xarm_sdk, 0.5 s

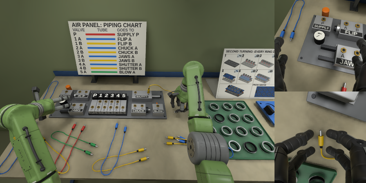R 569 -226 45, -2 5 -100, 95 32 0, 21, tips 18 -18 147, 18 18 147, -18 19 147, -18 -18 147. L 540 420 120, 75 15 -64, 20 -98 0, 126, tips 18 74 147, 18 -74 147, -18 -74 147, -18 74 147. Base. Head 0 46. Camera 114 1 643, 70 0 -72, 0 -100 0
right.set_servo_cartesian([569.2, -226.3, 45.1, -179.8, -3.0, 108.5])
right.set_gripper_position(141)
right.move_thumb(18.4, -18.5, 146.7)
right.move_index(18.4, 18.4, 146.7)
right.move_middle(-18.4, 18.6, 146.7)
right.move_ring(-18.4, -18.4, 146.7)
left.set_servo_cartesian([540.0, 419.8, 120.0, -179.7, -49.9, 11.3])
left.set_gripper_position(850)
left.move_thumb(18.4, 73.9, 146.6)
left.move_index(18.4, -74.0, 146.6)
left.move_middle(-18.4, -74.0, 146.6)
left.move_ring(-18.4, 74.0, 146.6)
base.move(0.0, 0.0, 0.0)
head.move(0.0, 45.7)

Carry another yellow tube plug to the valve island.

right.set_servo_cartesian([568.5, -228.3, 45.5, -179.8, -3.1, 108.3])
right.set_gripper_position(142)
right.move_index(18.4, 18.7, 146.8)
right.move_middle(-18.4, 19.0, 146.8)
right.move_ring(-18.4, -18.1, 146.5)
left.set_servo_cartesian([539.9, 419.8, 120.3, -179.7, -49.8, 11.2])
left.move_thumb(18.4, 74.0, 146.6)
left.move_index(18.4, -74.1, 146.5)
left.move_middle(-18.4, -74.1, 146.5)
left.move_ring(-18.4, 74.1, 146.5)
base.move(0.0, -0.1, 0.0)
